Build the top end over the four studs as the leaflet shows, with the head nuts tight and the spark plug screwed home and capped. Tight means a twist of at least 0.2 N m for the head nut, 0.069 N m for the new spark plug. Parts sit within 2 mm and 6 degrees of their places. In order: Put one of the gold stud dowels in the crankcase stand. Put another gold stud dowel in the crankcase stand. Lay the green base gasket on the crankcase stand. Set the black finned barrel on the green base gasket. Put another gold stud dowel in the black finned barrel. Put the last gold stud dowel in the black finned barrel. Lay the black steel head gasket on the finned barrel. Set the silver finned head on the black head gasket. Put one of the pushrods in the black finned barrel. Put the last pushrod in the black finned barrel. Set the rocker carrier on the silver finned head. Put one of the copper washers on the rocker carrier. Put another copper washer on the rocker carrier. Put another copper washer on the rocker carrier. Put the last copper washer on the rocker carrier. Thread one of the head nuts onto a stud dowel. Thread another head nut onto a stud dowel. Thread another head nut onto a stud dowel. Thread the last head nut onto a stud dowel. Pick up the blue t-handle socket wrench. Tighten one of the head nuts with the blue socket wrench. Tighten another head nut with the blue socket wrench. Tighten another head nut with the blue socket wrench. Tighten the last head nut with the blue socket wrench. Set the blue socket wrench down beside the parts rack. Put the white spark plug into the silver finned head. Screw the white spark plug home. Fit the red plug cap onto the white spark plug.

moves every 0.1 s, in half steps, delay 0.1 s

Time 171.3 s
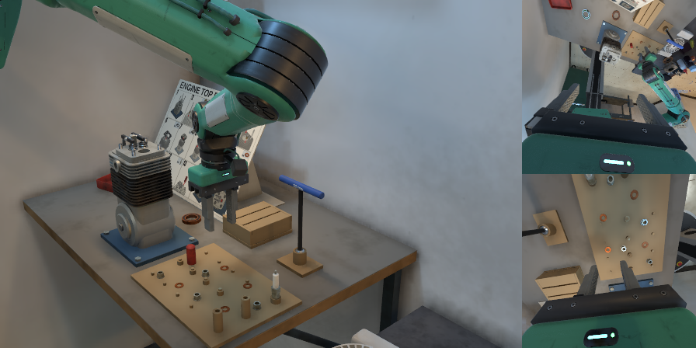C522 R480629499500600499422499437032e504533419 L458513578472583452579491439110e381458589

R496562499
R498540498
R498518498
hold
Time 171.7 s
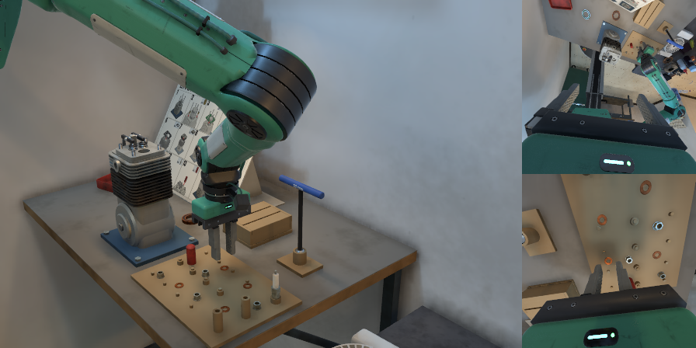C522 R480643498500600499422499437026e501540422 L458513579472583452579491439110e381457589

R498498500
hold
hold
R498504500
R500510500
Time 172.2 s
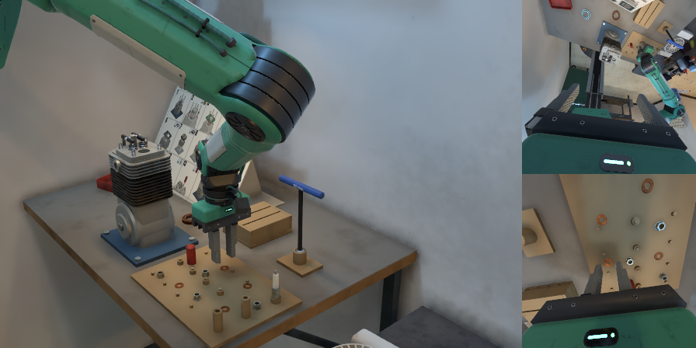C522 R480644498500600500422500437026e501540422 L458513579472583452579491439110e381457589

R500520500
R500526500
R500524500e498508512
R498514500
